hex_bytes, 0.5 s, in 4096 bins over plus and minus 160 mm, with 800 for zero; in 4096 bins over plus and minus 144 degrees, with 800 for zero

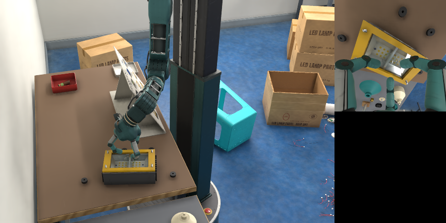R -146 1005 1120, 0 100 0, 100 0 3, 48, tips 0 -32 136, 28 16 136, -28 16 137. Base. Camera 1117, 0 58 81, 100 0 0

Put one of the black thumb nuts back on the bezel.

80B8057978008008009D88007A785384D82C8507B2827851800800800
